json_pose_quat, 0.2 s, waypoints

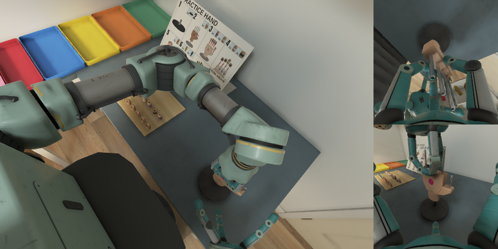R 357 -147 164, 76 64 0, 56 -66 -50, 142, tips 0 -109 127, 96 55 129, -96 55 129. L 411 -83 177, 5 -6 -100, 100 3 4, 18, tips 0 26 147, 5 -11 141, -7 -11 141. Base. Camera 199 -54 690, 38 29 -88, 75 -65 11
{"right": {"position": [0.357, -0.147, 0.164], "rotation": [0.406, -0.704, -0.062, -0.579], "gripper": 0.142, "thumb": [0.000, -0.109, 0.127], "index": [0.096, 0.055, 0.129], "middle": [-0.096, 0.055, 0.129]}, "left": {"position": [0.411, -0.083, 0.177], "rotation": [0.036, 0.697, 0.716, -0.004], "gripper": 0.018, "thumb": [0.000, 0.026, 0.147], "index": [0.005, -0.011, 0.141], "middle": [-0.007, -0.011, 0.141]}, "base": [0.000, 0.000, 0.000]}

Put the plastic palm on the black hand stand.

{"right": {"rotation": [0.406, -0.705, -0.063, -0.579], "index": [0.095, 0.055, 0.129], "middle": [-0.095, 0.055, 0.129]}, "left": {"position": [0.411, -0.083, 0.176], "gripper": 0.003, "thumb": [0.000, 0.002, 0.136], "index": [-0.005, 0.003, 0.133], "middle": [0.004, 0.002, 0.132]}}
